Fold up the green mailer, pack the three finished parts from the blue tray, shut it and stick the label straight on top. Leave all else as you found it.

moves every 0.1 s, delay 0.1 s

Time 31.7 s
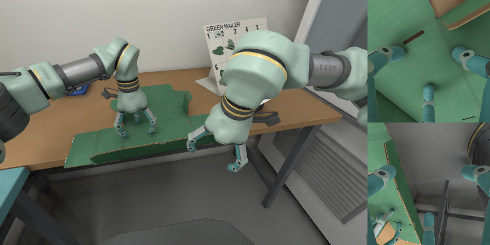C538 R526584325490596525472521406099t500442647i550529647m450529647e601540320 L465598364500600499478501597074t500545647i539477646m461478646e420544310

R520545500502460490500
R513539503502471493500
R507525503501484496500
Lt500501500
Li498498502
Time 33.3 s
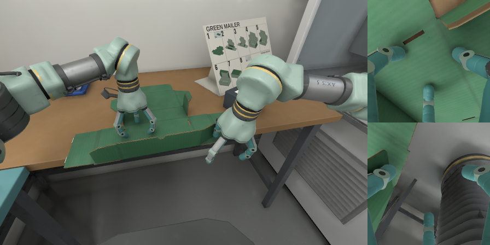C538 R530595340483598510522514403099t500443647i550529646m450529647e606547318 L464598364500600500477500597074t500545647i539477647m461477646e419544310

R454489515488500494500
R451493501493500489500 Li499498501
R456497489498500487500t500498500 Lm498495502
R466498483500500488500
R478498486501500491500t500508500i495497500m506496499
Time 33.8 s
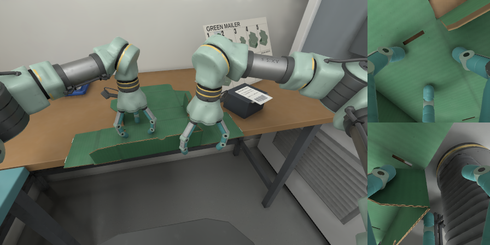C538 R513592341495600499523500403100t500441646i550529646m450529647e584541328 L465598364500600500477500597074t500545647i539477647m461477647e420544310

R486498493t500501500m509495499
R490497500i489494500m510494499
R491497504i489494500m511494500
R492497506i489494500m511494500
R492497507i490494500m510494500
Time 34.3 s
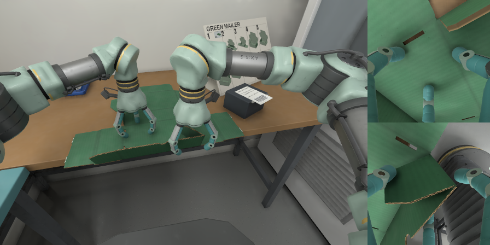C538 R508591340500600500523500403082t500442646i539523646m462522646e577538329 L465598364500600500477500597074t500545647i539477647m461477647e419544310

R493497507i490494500m510494500
R493497507i490494500m510494500 Li500499501
R494497506i490494500m510494500 Lm499495501
Ri490494500m510494500
Ri490494500m510494500
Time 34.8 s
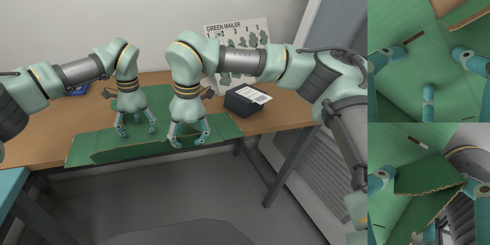C538 R505591343500600500523500403061t500442646i525515647m475515647e574537329 L465598364501600500477500597074t500545647i539477647m461477647e420544310

Ri490494500m510494500
Rt500512500i491494495m509494495
Rt500523498i483489488m517489488
Rt500529496i477486482m523485482
R500497500i482489487m518488487 Li500499501
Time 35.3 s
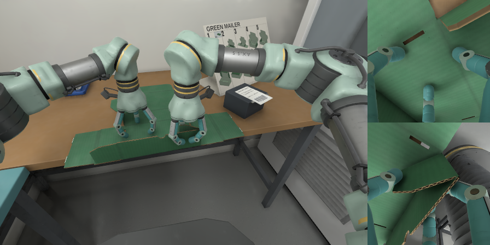C538 R505591343500600500523500403020t500461645i507505639m494505639e574537330 L465598364501600500477500597074t500545647i539477646m461477647e419544310

R500496500t500519495i482489490m517489490
R500495500t500513496i482491491m518491491 Lm499496500
R500491500t500509498i482493493m518492492
R499483500t500502500i484495494m517495493
R498470501500502500500t500501500i492498496m509497496 L500506498
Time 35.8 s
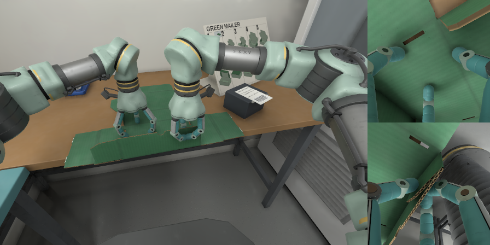C538 R505588343500600500523500403007t500476642i505499642m495499642e574536329 L465598364500600500477500597074t500545647i539477646m461477646e420544310

R495457503501507500500t500500499i500500497m500500497 L499496497m499496501
R489459509500517500500t500502499i498499497m502499497 L499480497t500501500
R481473517500530500500t500498500i502502498m498502498 L499460498
R475493522500540500500t500489503i516512503m484512503 L493446502502494500500t500496500i496503500m503503500
R473509525500546499500t500481504i523517505m478516505 L483446509504485500500m503505500
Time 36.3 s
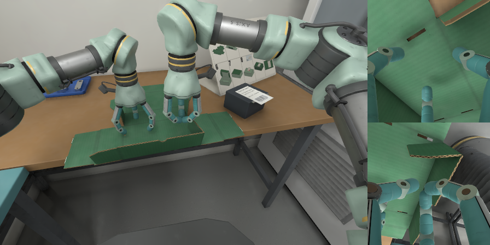C538 R500576348500600500494500400014t500474642i509501641m491501641e567528327 L464588363500600500476500597075t500545647i538477647m460474647e420537308

R474525525500548500500t500487504i518514505m482514505 L470457518507473500500t500488500i490507499m509508500
R475539525501548500500t500486502i516512503m483512503 L458473527509463499500t500495500i495503499m510507500
R479543521501543500500t500494501m490508501 L458489527509462499500t500495500i495503500m505504500
R484537516501535500500t500498501i507505501 L468504521507471500500t500496500i496502500m505503500
R490525510501524500500t500503500m496503500 L481509511504483500500t500495499i494504499m505503498
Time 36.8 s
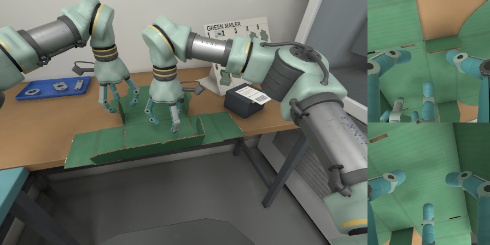C538 R491590358500600500436500424064t500455647i533518646m467519646e555539331 L450578373499599510437491577054t500535647i530482647m469482647e418533306

Rt500505500 L492507504502492501500t500498500i498501500m503502500
Ri501501500
R500500499500501500500t500502500
hold
hold
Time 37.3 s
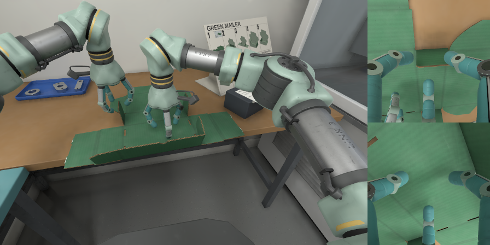C538 R489593359500600500427500431064t500460647i534520647m465520646e554542331 L448580374497599512432489572049t500533647i528484647m472484647e417534306

hold
hold
L502499498
hold
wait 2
R500504499 L500502499
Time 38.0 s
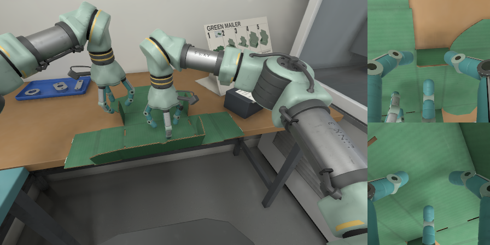C538 R489593359500600500427500431064t500460647i534520647m465520646e554542331 L448580374497599512432489572049t500533647i528484647m472484647e417534306

R500509498 L499506499
R500515497 L499512498
R501517497 L499516498e497517502
R501515498 L499516498
R501511499 L500513499501499500500t500496500i496502500m505503500
